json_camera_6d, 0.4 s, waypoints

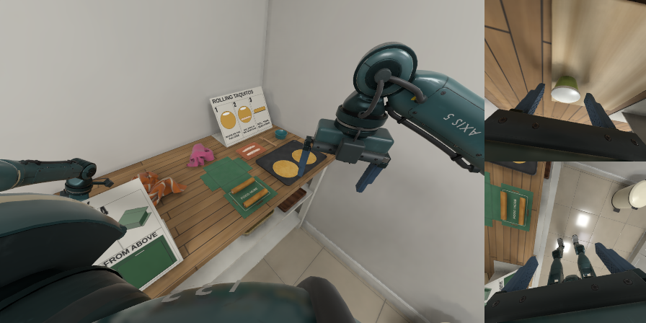R 192 35 355, 0 77 64, 92 25 -30, 110. L -618 207 603, -38 87 30, 64 49 -59, 76. Base. Camera 583, 0 -77 -64
{"right": {"position": [0.192, 0.035, 0.355], "rotation": [0.389, -0.588, 0.709, 0.921, 0.248, -0.300], "gripper": 0.110}, "left": {"position": [-0.618, 0.207, 0.603], "rotation": [0.664, 0.032, 0.747, 0.642, 0.488, -0.592], "gripper": 0.076}, "base": [0.000, 0.000, 0.000]}

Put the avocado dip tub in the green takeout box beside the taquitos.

{"right": {"position": [0.192, 0.035, 0.355], "rotation": [0.389, -0.587, 0.709, 0.921, 0.248, -0.300], "gripper": 0.110}, "left": {"position": [-0.621, 0.213, 0.604], "rotation": [0.665, 0.031, 0.747, 0.642, 0.488, -0.592], "gripper": 0.076}, "base": [0.000, 0.000, 0.000]}
